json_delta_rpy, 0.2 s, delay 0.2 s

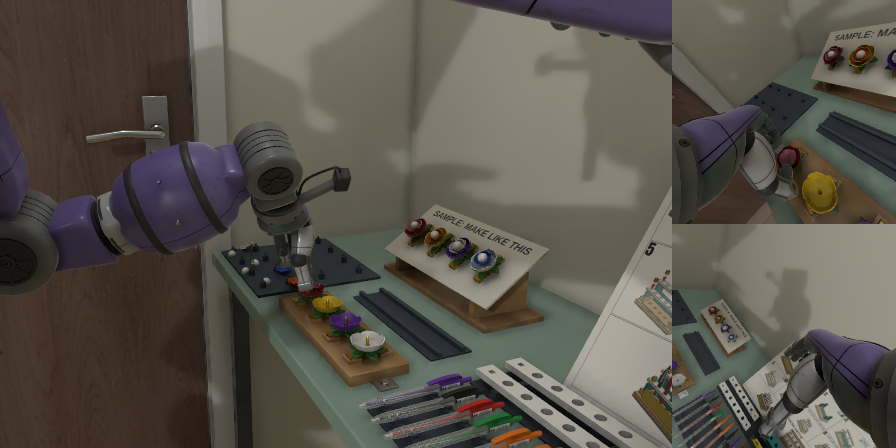R 493 -163 372, 0 0 -100, 95 30 0, 96, tips 15 -12 123, 21 106 124, 4 106 125, -13 107 122. L 459 215 36, 14 -9 -99, -48 -88 1, 22, tips 16 -21 107, 17 -72 108, 6 -43 74, -10 -40 66. Base. Camera 83 -458 339, 51 82 -27, 85 -53 1

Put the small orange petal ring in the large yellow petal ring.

{"left": {"position": {"x": 4.9, "y": 16.9, "z": 3.5}, "rotation": {"roll": 0.0, "pitch": 0.0, "yaw": -5.9}, "grip": 0.23}}
